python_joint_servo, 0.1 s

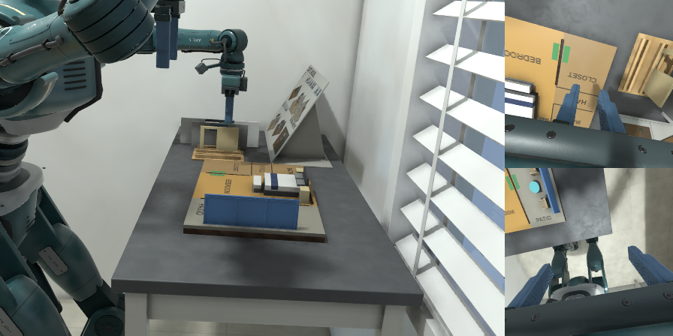R joints 109 41 -65 116 -57 115 -95, 316 -156 379, 0 0 -100, 0 -100 0, 110. L joints 83 71 -80 105 -91 94 33, 428 368 164, 0 0 -100, 1 100 0, 28. Torso joints 385. Base. Camera 426 -1091 487, 5 95 -31, 100 -3 7
right.servo_j([1.911, 0.722, -1.137, 2.023, -1.003, 2.011, -1.652])
right.gripper.move(0.110)
left.servo_j([1.457, 1.244, -1.397, 1.832, -1.588, 1.646, 0.570])
left.gripper.move(0.028)
torso.move(0.385)
base.move(0.000, 0.000, 0.000)

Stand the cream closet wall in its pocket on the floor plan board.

left.servo_j([1.441, 1.334, -1.382, 1.770, -1.587, 1.640, 0.426])
